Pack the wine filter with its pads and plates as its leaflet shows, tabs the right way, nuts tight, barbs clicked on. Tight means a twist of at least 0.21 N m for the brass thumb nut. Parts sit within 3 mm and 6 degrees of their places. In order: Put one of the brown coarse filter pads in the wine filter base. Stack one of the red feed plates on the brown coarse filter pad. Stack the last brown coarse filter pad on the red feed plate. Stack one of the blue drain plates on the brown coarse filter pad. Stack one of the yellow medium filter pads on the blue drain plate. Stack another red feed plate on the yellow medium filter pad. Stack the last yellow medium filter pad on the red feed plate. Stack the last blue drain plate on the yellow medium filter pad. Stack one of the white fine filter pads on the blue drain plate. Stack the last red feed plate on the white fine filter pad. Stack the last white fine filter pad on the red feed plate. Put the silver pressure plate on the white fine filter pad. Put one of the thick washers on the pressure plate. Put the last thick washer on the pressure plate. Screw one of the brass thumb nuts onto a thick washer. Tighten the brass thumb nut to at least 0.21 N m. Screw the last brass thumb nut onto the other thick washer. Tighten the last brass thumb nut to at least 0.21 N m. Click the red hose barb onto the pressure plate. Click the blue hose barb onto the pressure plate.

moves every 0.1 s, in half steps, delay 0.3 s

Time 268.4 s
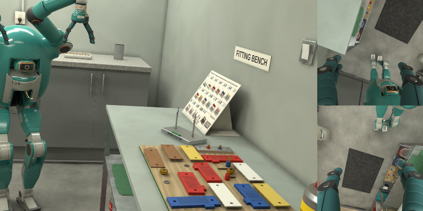C514 R308557726500600500584500554126t500425646i512574647m488574647e243535715 L406548759500600500416500446126t500575645i512426647m488426647e343525781

B518477527
B520475529
B521473531
B522472533
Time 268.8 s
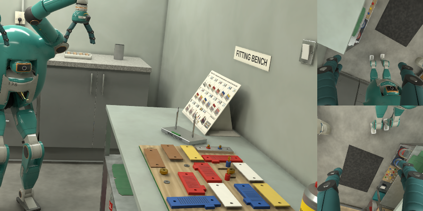C514 R312557715500600500580500560126t500425646i512574647m488574647e248535700 L407548756500600500420500441126t500575645i512426647m488426647e343525773

B523471534
B524470535
B525469536
B526468538
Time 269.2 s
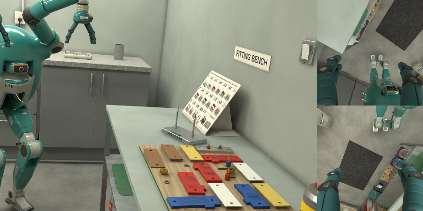C514 R318557703500600500575500567126t500425646i512574647m488574647e256535682 L409548752500600500425500433126t500575645i512426647m488426647e344525763

B526467539
B527466540
B528465541
B529464542
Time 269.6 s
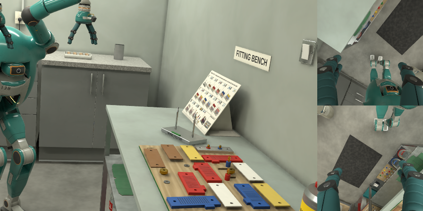C514 R328557689500600500567500574126t500425646i512574647m488574647e268535661 L413548747500600500433500426126t500575645i512426647m488426647e347525752

B530463544
B530462544
B531462545
B531462545
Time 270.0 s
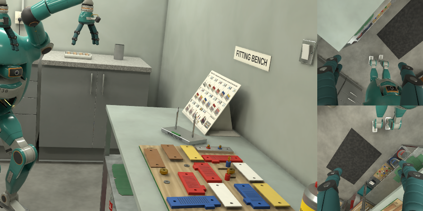C514 R340557675500600500557500582126t500425646i512574647m488574647e284535639 L417548743500600500443500418126t500575645i512426647m488426647e351525739

B531461546
B532460546
B532460546
B532461546
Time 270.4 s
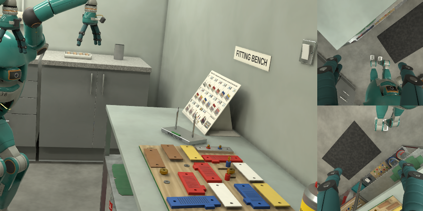C514 R355557660500600500545500589126t500425646i512574647m488574647e305535618 L422548739500600500455500411126t500575645i512426647m488426647e357525726

B532461547
B533460548
B532460547
B532460547
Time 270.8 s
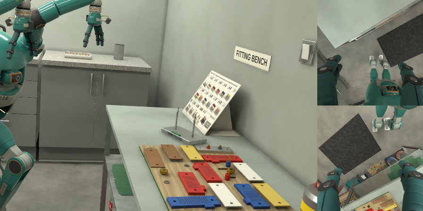C514 R372557648500600500533500595126t500425646i512574647m488574647e329535599 L428548735500600500467500405126t500575645i512426647m488426647e366525713

B532460546
B532461546
B532461546
B531462546
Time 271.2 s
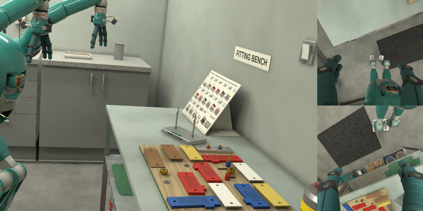C514 R392557638500600500519500598126t500425646i512574647m488574647e355535584 L435548732500600500481500402126t500575645i512426647m488426647e376525702

B530462545
B530463544
B530463543
B529464542
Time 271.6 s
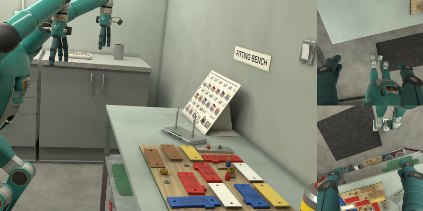C514 R412557631500600500505500600126t500425646i512574647m488574647e384535573 L441548731500600500495500400126t500575645i512426647m488426647e387525693

B528465541
B527466540
B526467539
B526468537
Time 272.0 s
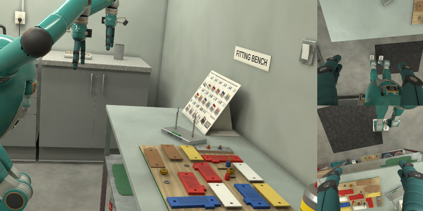C514 R432557628500600500492500600126t500425646i512574647m488574647e411535566 L448548730500600500508500400126t500575645i512426647m488426647e399525685

B525468536
B524469535
B523471534
B522473532
